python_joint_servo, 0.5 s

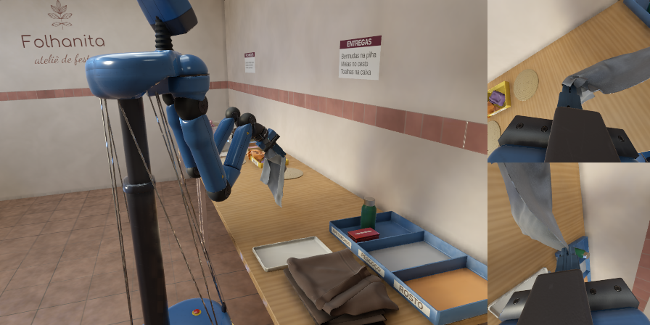R joints -37 13 131 -27 -104 -68, 504 -19 323, 71 -2 -71, 71 -2 71, 2. L joints 3 5 142 3 -103 -42, 510 224 322, 70 -2 -71, -47 -76 -45, 2. Torso joints 727. Base. Camera -116 -1397 720, 29 92 -28, 95 -31 -4
right.servo_j([-0.645, 0.225, 2.288, -0.469, -1.821, -1.183])
right.gripper.move(0.002)
left.servo_j([0.046, 0.094, 2.476, 0.051, -1.790, -0.734])
left.gripper.move(0.002)
torso.move(0.727)
base.move(0.000, 0.000, 0.000)

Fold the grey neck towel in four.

right.servo_j([-0.647, 0.214, 2.297, -0.470, -1.819, -1.181])
right.gripper.move(0.000)
left.servo_j([0.039, 0.081, 2.484, 0.036, -1.785, -1.096])
left.gripper.move(0.000)
